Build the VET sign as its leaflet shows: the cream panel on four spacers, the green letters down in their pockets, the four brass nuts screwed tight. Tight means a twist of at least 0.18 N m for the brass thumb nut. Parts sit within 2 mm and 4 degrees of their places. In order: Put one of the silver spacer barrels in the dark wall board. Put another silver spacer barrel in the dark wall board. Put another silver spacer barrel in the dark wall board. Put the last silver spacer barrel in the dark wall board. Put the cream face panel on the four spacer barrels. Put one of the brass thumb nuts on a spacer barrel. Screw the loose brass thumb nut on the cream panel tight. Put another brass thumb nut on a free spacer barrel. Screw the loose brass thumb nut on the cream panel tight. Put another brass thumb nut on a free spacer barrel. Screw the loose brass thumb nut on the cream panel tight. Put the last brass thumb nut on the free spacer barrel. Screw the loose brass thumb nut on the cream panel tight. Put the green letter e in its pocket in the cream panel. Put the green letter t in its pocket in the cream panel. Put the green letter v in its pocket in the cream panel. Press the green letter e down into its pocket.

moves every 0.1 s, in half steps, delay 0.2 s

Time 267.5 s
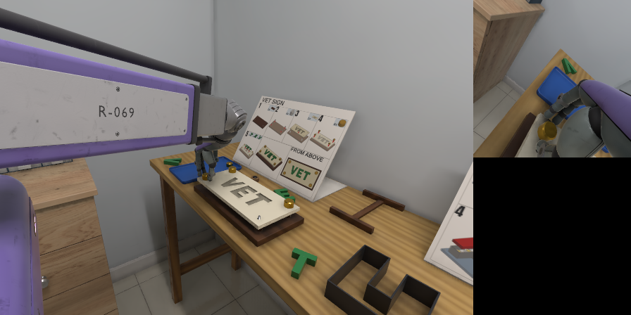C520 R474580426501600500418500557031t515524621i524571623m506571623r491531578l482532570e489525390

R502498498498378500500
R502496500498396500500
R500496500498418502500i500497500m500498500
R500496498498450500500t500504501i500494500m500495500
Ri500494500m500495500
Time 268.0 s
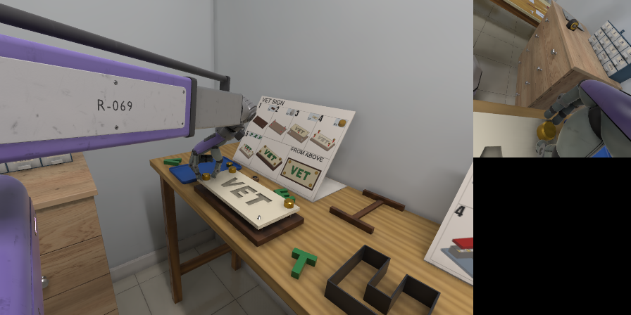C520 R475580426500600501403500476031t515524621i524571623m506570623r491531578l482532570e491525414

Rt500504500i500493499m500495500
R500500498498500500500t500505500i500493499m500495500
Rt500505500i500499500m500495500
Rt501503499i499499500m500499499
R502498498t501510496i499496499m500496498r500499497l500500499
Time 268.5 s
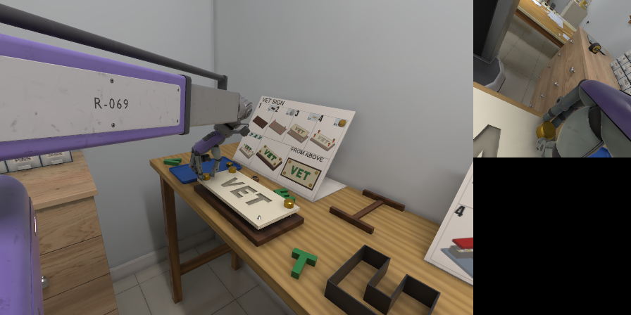C520 R474580426499600500408499461021t515528622i524563623m506564623r491531578l482532570e490525417

Rt502514495i499493498m500495497r500499496l501499496
Rt501513496l502499496
Ri499492498m499493497r500499496l502500496
Rm499493498r500499496l502500496
Rr500499496l501499496
Rt501513496m500494498r500499496l501499496
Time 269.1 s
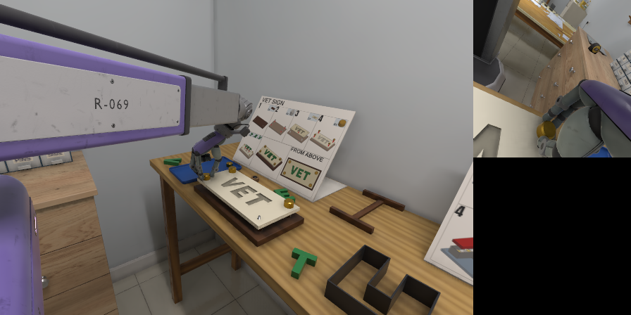C520 R475580426499600500408499461018t515529622i524563623m506563622r492530574l484531564e490526417

Rr500499496l500499496
hold
R500496498500512500500r500499496l500500498
R500496498500534500500r500499496l500501498
R499498496500564500500
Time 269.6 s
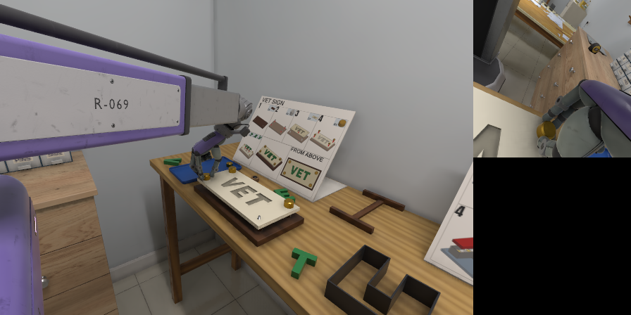C520 R475580426499600500407499464018t515529622i524563623m506563623r492529569l484530559e491525416

R499498496500592500500r500500496
R500496498502610500500t505513496m500493497
R500496498502618500500t508515496m500492497
R500496498502620500500t509517494i498492498m500490496r500501498
R500496498502620500500t509518494
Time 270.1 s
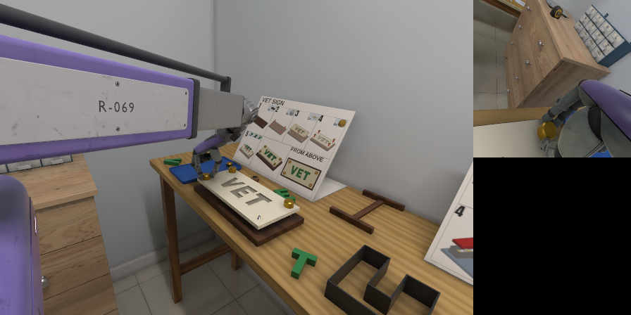C520 R475580426500600499407500537017t511530621i525561622m506563623r492528565l483531557e492525397

R500496498502620500500m499490496r500501498
R499496496502620500500t511518494i498492498
R499496496502618498500
R501496496502612498500
R500496498502604498500t503515494i498493498
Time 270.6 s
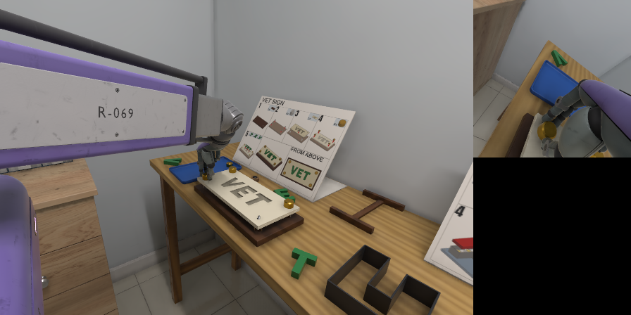C520 R475580426499600499472501596014t514533621i524560622m506563622r492529564l483531557e476524376

R500496498502590498500t499514494m499490496
R502494498501570496500t498508497i499497499m499492497
R504496497499540496500t501502500i500500501m500497499r500500501
R504496497500516498500t502498501i501503501m500499500
Rt502498500m501500499
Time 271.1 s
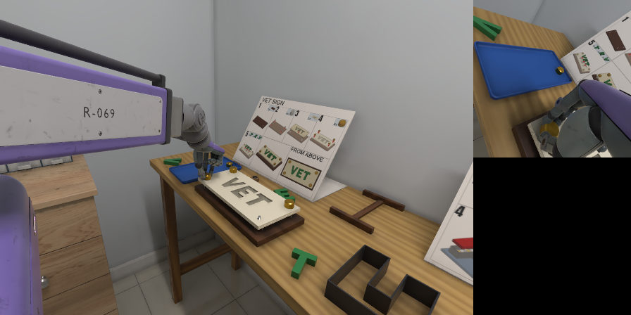C520 R474580426499600500544500590011t515535620i524558622m506565623r492529564l483531557e460524375

Rt502499500i500502500m500500499
R500498498500500500500t501499500i500501500m500500499
R500498498t501497500i499503499m500502499
Rt499494500i499507499m500504499r500500503l500499504
Rt498493500i499508499r499501507l500499506
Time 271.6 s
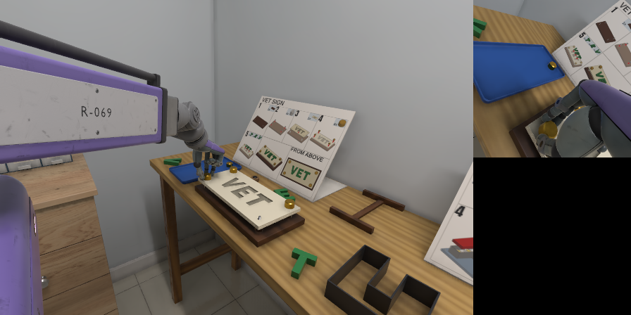C520 R475580426499600500547500588020t518530622i525564623m506568623r492529565l483531557e460524375

Rt498496501i499508499r499501505l500501509
Ri500503500l500501505
Rt499500500i500500501m500499500r500501503l500501503
Rr500501503l500501502
Rl500501502
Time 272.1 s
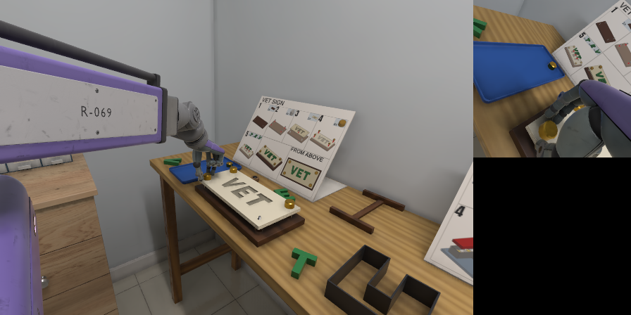C520 R475580426499600500547500588032t516525622i524572623m507571622r492530572l482531564e460524375

Ri500499500r499501503l500501502
Rl500501502
R502500498500478500500r500500502l500501502
R505500497500442500500i500498500m500501501r500500502l500500504
R508498498502436500500t500503501i500495500m500497501
R506496501502460500500t500507500i500494500m500494500
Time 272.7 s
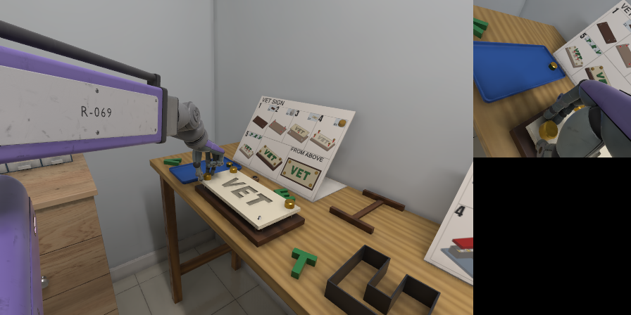C520 R475580426500600499532501595030t515525622i524570623m507571623r491532577l482532568e463524374

Ri500494500
Rt500505500i500494500m500494500
R502498498t500499500m500495500
Rt501511496i499494499m499495498r500499498l501500500
Rt503528488i498487497m499488494r500499496l501500497
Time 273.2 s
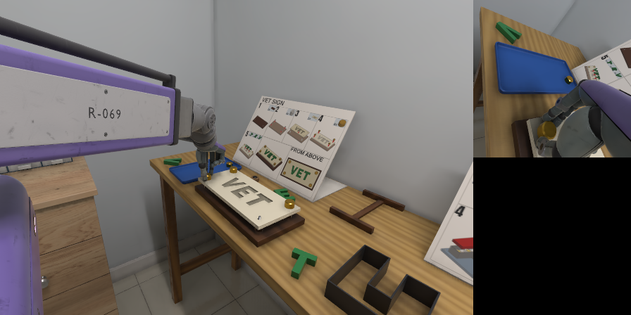C520 R475580426500600500515500599020t515528622i524563623m506564623r491532578l482532570e468524374

Rt505539479i496480493m499482490l502499496
Rt505536481i497481494m499483491r500499496
Rt504535482i497481494m499482492r500499496l502500496
Rm499483492r500499496l501499496
Rt503533484i496484495m500484493r500499496l501499496
R502496498500526500500t502528488i497487496m500487495r500499496l501499496
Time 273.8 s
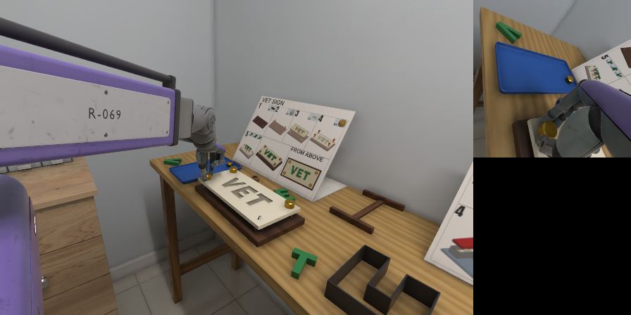C520 R475580426500600500515500599016t516531622i525561623m506563622r491530573l483531564e468524374

R501496496498562500500t502523491i497490497m499489496r500499496l501500497
R501496496498594500500t502518493i498492498m499491497r500499496l501500497
R502496498500610500500t503513496i498494499m499493498r500499496
R502496498502602498500t503505499i499497500m500496499r500500499l500501500
R502494500501562496500t501498501i500501500m500501500r500501502l500500502
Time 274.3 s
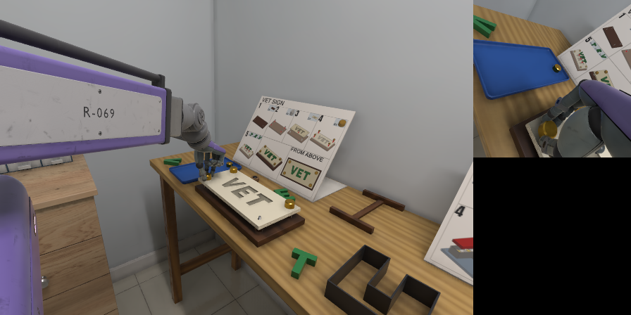C520 R475580426499600500563501577012t513535621i524560622m506563622r492528568l484530559e457524377

R502496498500524498500t502497501i500501500m500502500
Rt502498500i500502500m500502500r500500502l500500502
R500498498t501499500i500501500r500500501
Rt501499500i500501500m500502500l500500501
Rt500496500i500504500m500504500
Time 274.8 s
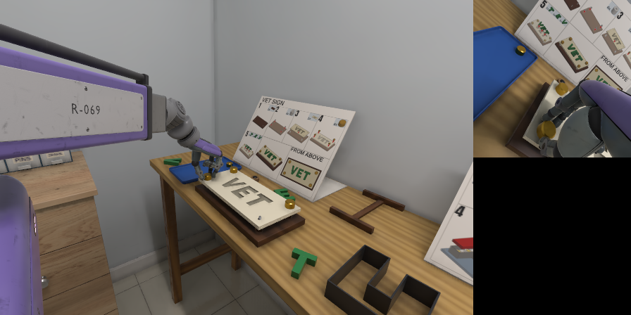C520 R476580426500600500582500557020t513529622i525564623m506566623r492529571l484530560e452524382

Rt501493499i499507499m500506499r500501503l500500503
Rt502494500m500505500l500500504
Rt502498500i499503500m500502500r500501503l499501507
Rm500499500r500501503
Rr500501503
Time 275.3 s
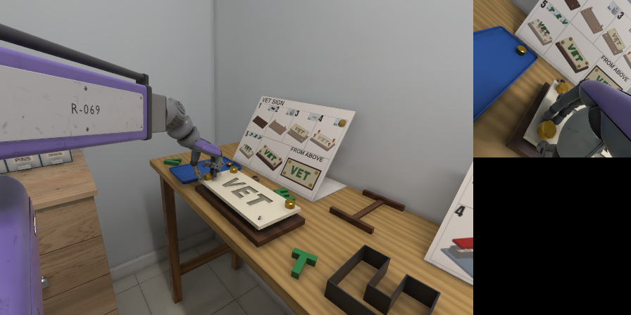C520 R475580426500600500582500557033t514523622i524571622m506572623r492530574l483530564e452524382

Rt500501500l500501502
Rl500501502
Rr500500501l500501502
R502498498500498500500l500501502
R502498498498464500500
R500500498498422500500
R501498496500396502500
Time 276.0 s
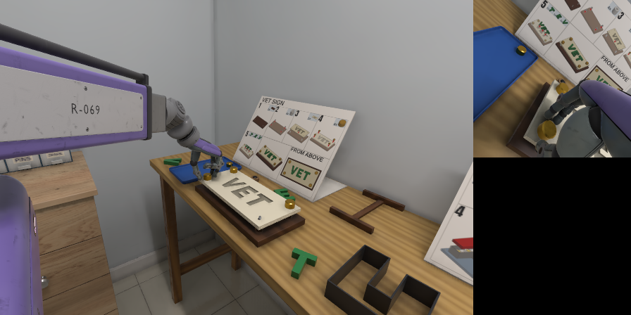C520 R475580426500600500581500559031t515524622i524571623m506571623r492531578l482532570e453524381

R504496497502392502500
R504494499504414501500t500503500i500496500m500497500
R504496499504452499500t500507500i500495500m500493500
Rt500510500i500494500m500491500
Rt500504500i500494500m500495500
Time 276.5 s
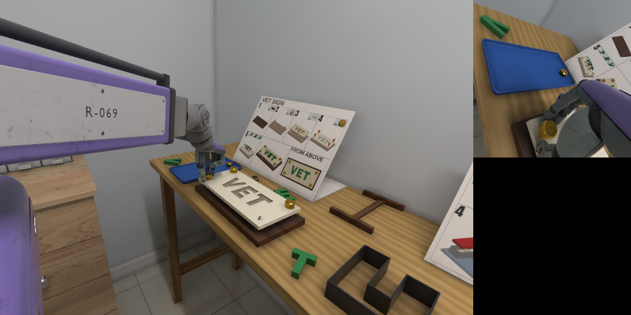C520 R475580426500600499518501598028t515526622i524569623m506569623r492531578l482532570e467524374

Rt500500499m500499500
Rt502517494i499492498m499491496r500500498l500500499
Rt504531485i498485495m499484492r500499496l501499497
R500498498t504529487i498486496m499485493l502499496
Rt504529487i498486496m500485494r500499496l502499496
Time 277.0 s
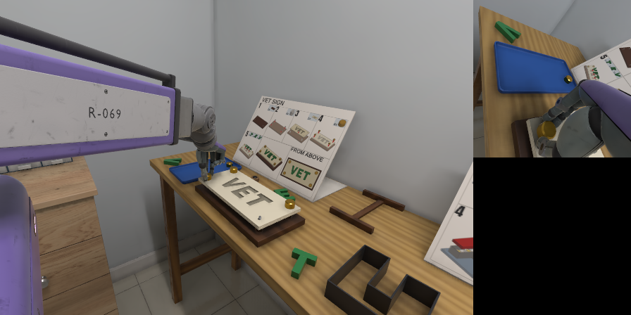C520 R475580426500600500516500599019t515530622i524564623m506564623r492531578l482532569e468524374

Rt505533483i497484495m499482492r500499496l502499496
Rt505536481i497482494m499481491r500499496l501499496
Rt505534483i497483495m499482492r500499496l501499496
R502498500500522500500t505532484i497484495m501484492r500499496l501500497
R500498498498558500500i496484495m502485493r500499496l500500497
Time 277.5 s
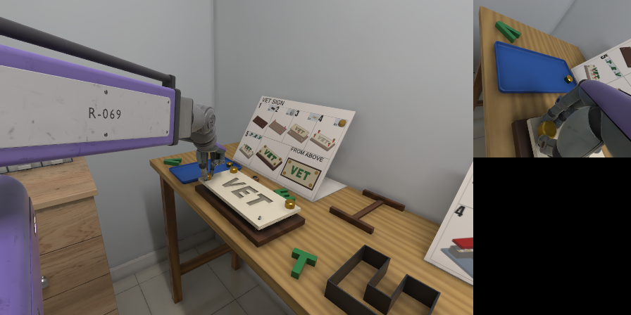C520 R475580426500600500516500599015t515532621i525562623m504562622r492529572l484530563e467524374

R500496498498590500500t504529487i496486496m501487494r500499496
R500496498500608500500t506526488i497488496m501487494r500499496l500500498
R502496498502604498500t506517494i498492498m500490496r500500498
R504496497502568498500t505503500i500499500m500496499r500500501l500500501
Rt505499501i500502501m499498500
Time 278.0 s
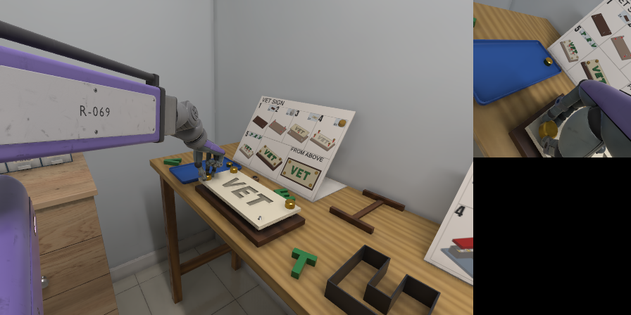C520 R475580426499600499568501573015t508533621i525560622m507566623r492528567l484530558e454524380

Rt506499500i500503500m499498499
Rt504499500i500501500m499499499
Ri500502500m499500499
Rt502497499i500506500m499503499
R500498498500502500500t502493500i500512500m500506500r500501503l500501504
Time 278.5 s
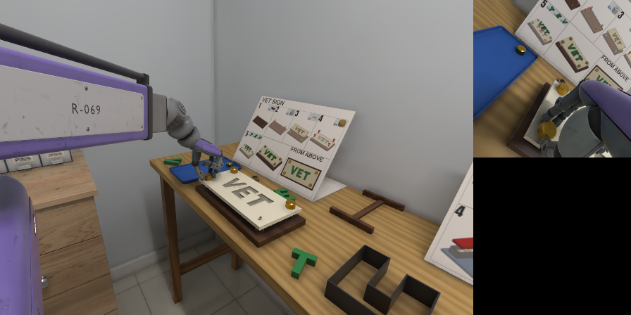C520 R476580426500600500582500558021t512529622i526564623m506566623r492528569l483530559e452524382

Rt503494500i499506499m501506500r499502505l500501505
Rt502497501i498502500m501503501r499502505
Ri499498500m501500500r499502505l499501507
Rt500501500m500498500
Rt500501500i500499500r500501503l499501505
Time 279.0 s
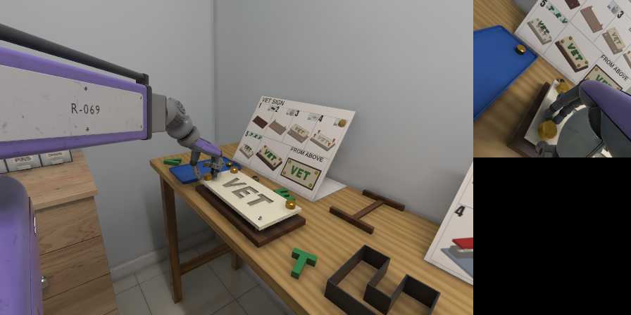C520 R475580426500600500582500557033t515523622i524571623m506572623r491530575l483531565e452524382

Rm500499500
Rl500501502
R502498498500498500500
R502498498500468500500
R504498497500426500500
R505498495500400500500
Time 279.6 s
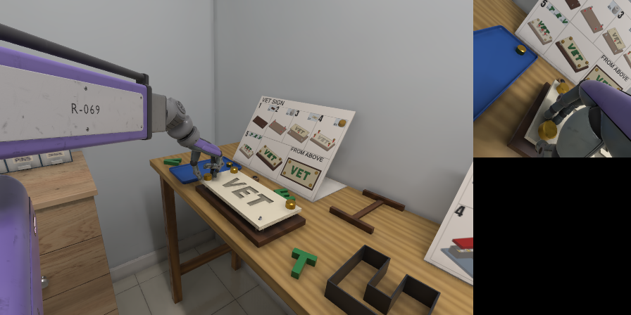C520 R475580426500600499578501562031t515524622i524570623m506571623r491531578l482532570e453524381

R505496497502394500500
R504496499502408500500t500502500i500496500m500497500
R502496500504446501500t500506500i500494500m500494500
R502498498502480502500t500509500i500494500m500495500
Rt500504500i500494499m500495500
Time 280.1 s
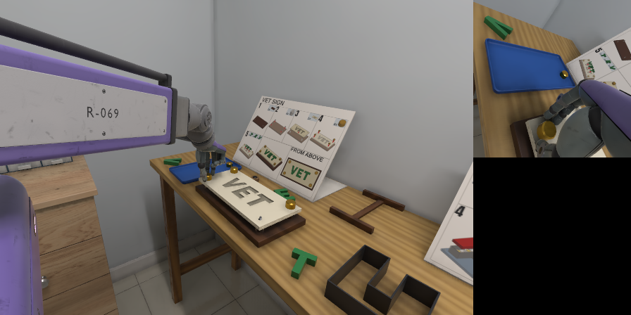C520 R476580426501600500517500599026t515526622i524567623m506568623r491531578l482532570e467524374

R502498498t500499500i500495499m500495500
Rt501513496i499493499m500493498r500500499l501500500
Rt503530486i497485496m499486493r500499496l501500497
Rt506543476i496478493m499480489l502499496
Rt506540478r500499496
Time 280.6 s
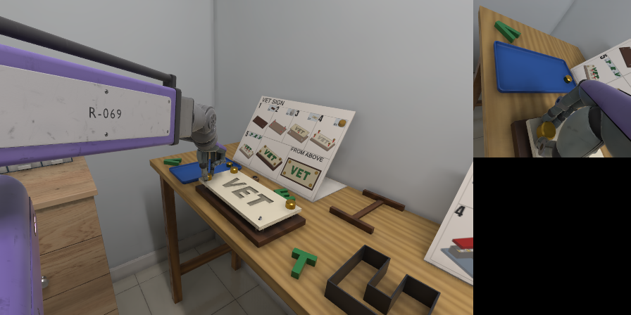C520 R476580426500600500516500599018t515530622i524562623m506564623r491531577l482532569e468524374

Rt506538479r500499496l502500496
Rt505535481i496482494m496482491r500499496l501499496
Rt503531485i496485495m495485493r500499496
R500496498500514500500t502524490i497489497m496488495r500499496l501499496
R500496498500550500500t502520492i498491497m499490496r500499496
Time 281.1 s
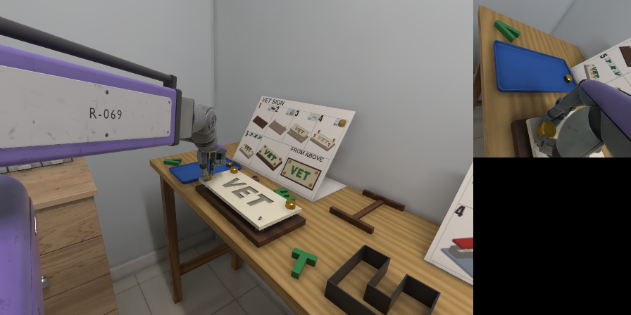C520 R476580425500600500516500599016t515531622i524562623m506563622r492529571l483530562e468524374

R502498498500584500500r500499496l501500497
R500498498500606500500t505520493i498490498r500499496
R502496498500606498500t505515495i498492498m500491496
R504496497500574498500t503504499i499498500m500497499r500501500l500500501
R504496497502536498500t502499500i500502500m499499500r500501502
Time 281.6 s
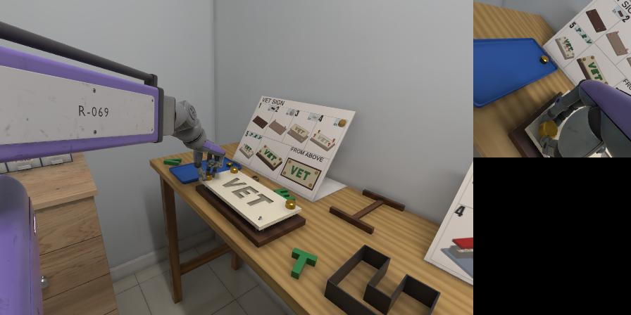C520 R475580426499600500572501570016t510532621i525561623m507566623r492528567l484530558e455524379

Rt502499500i500504500m499499499
Rt501499500m499500499
Rt501499500i500502500
Rt501497500i500504500m500502500
Rt502493500i500508500m500506500r500500503l500500502
Rt502495500i499506500l499501505
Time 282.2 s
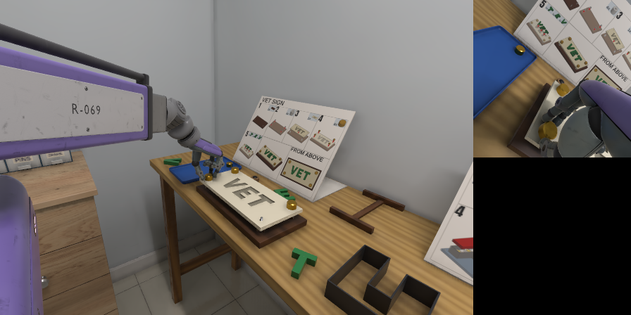C520 R476580425500600500582500557022t512529622i525564623m506568623r492529569l483530559e452524382

Rt502498500i499503500m500503500r499502505
Rm500499500r499502506l499501507
Rl500502507
hold
R502498498
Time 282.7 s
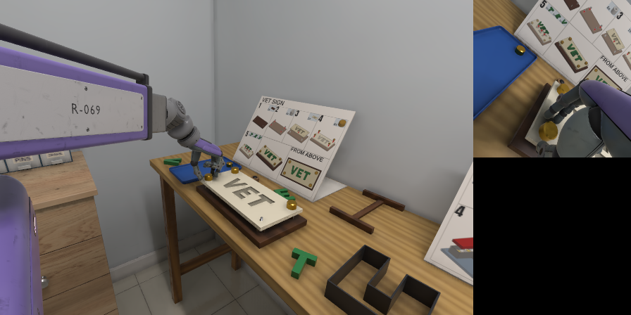C520 R476580425500600500582500557032t514524622i524570623m506572623r491531577l482531567e452524382

hold
Rt501500500
R500488500
R500468500500498500500
R504458507502490500500t500497500i500504500m500503500
R508466521508480498500l500500501
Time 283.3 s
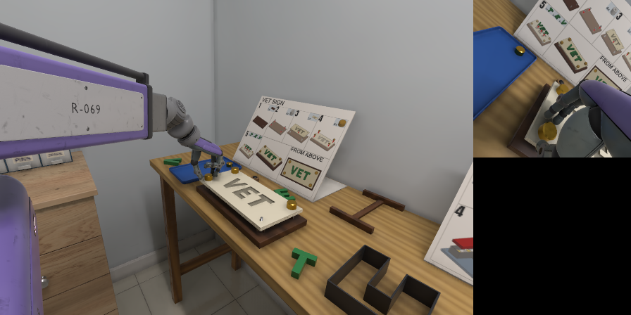C520 R476577426500600500582500558031t515524622i524570623m506571623r491531578l482532569e452522382

R514482542515466495500
R519494564519448492500
R524500581518432488500
R529504594516422487500
R532510598511420486500
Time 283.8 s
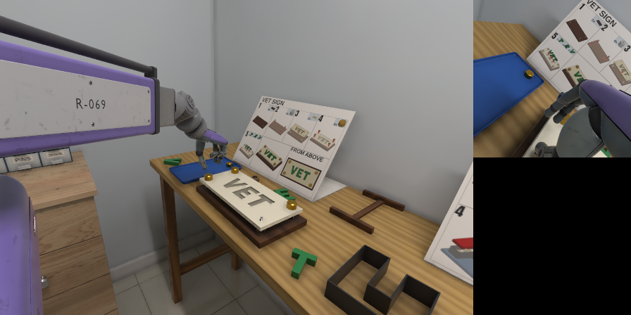C520 R479573438503599511558490581038t515521622i524574623m506574623r491531578l482532570e460522383

R532514598506422487500
R531516596498426490500
R529518596493426493500
R529520592487428496500
R526524591482430500500
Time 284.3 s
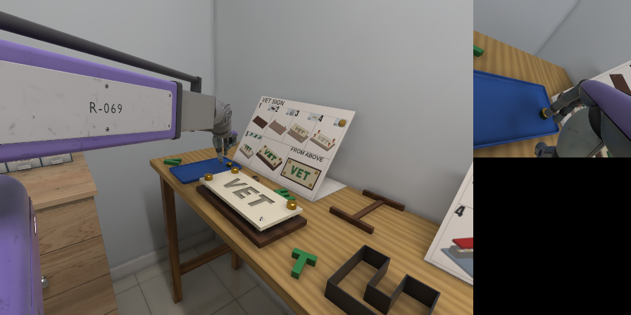C520 R486577462504599514496487599038t515521622i524574623m506574623r491531578l482532570e481526404

R524522579480438502500
R518518562482452504500
R511510536489470504500
R505504515495486503500
hold
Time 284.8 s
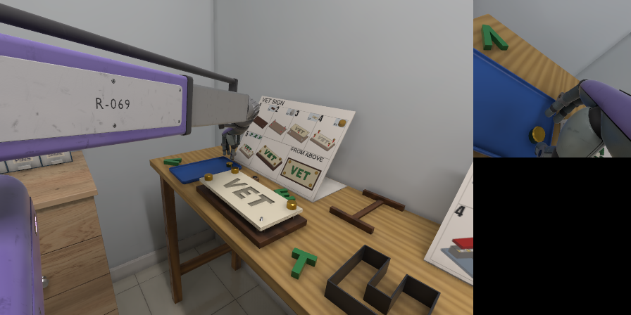C520 R491582479500600500452500588038t515521622i524574623m506574623r491531578l482532570e499528432

R500498498
hold
R500500498
R498516498
R498534498
R498542500502500498500
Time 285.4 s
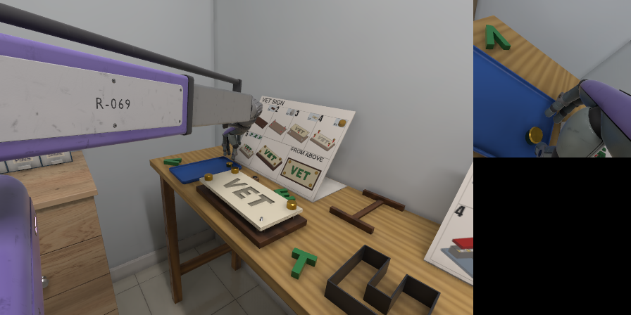C520 R491583479500600500451500587038t515521622i524574623m506574623r491531578l482532570e499529434

R500534500
R500520498
hold
hold
Rt500502500i500496500m500498500
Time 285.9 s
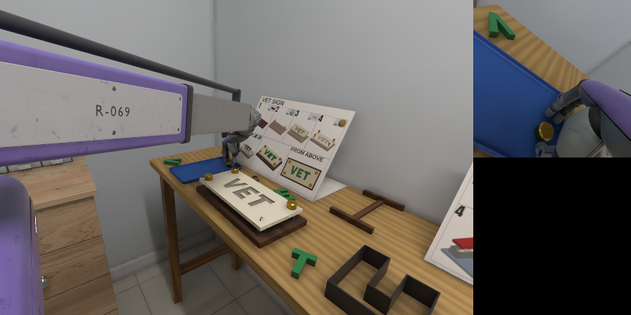C520 R491591480500600500451500587038t515521622i524574623m506574623r491531578l482532570e499536434

Rt500505500i500493500m500495500
Ri500493500
Rt500504500i500493500m501495500
Rt500504500i500493499m501495500
Ri500493499m500495500
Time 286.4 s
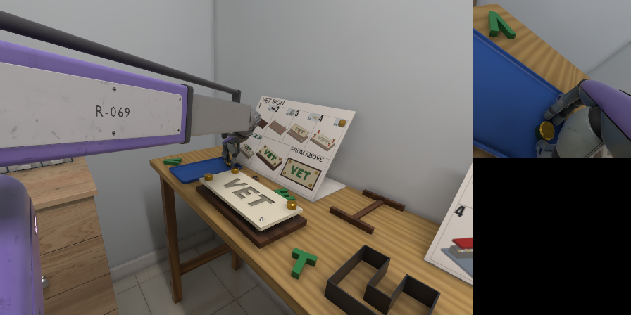C520 R491591480501600500451500587027t515526622i524567623m506569623r491531578l482532570e499536434

Rt500504500m500495500
Rt500499500i499501500m500495500
Ri499501500m500495500
Rm500495500
Rt501505499i500499500m500499499
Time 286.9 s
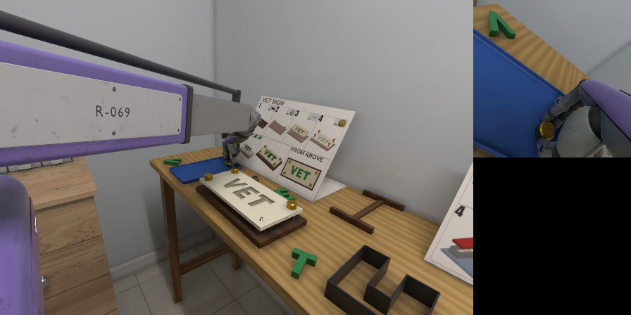C520 R491591480501600500451500587022t514526622i524564623m507562623r491531578l482532570e499536434

Rt501511497i500496499m500498498r500499497l501500499
Rt501510498r500499496l501499496
Rm500497498l502499496
R500490498t501509498i499495499m499495498r500499496l502499496
R500476498t501510497r500499496l502500496
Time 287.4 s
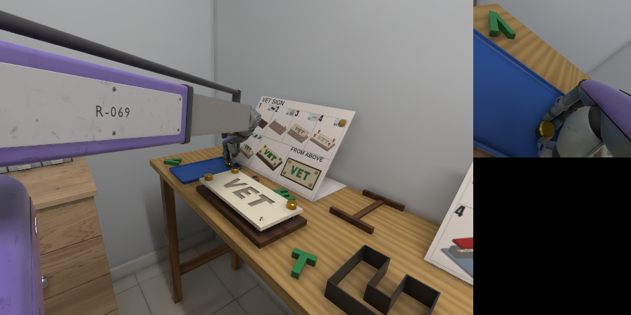C520 R491591480501600500451500587019t515528622i524564623m507562623r491531576l482531567e499536434

R500464498i499494499r500499496l501499496
R499462496r500499496l501499496
R499470496r500499496l500500497
R500482498
Rt501510497r500499496l500500498
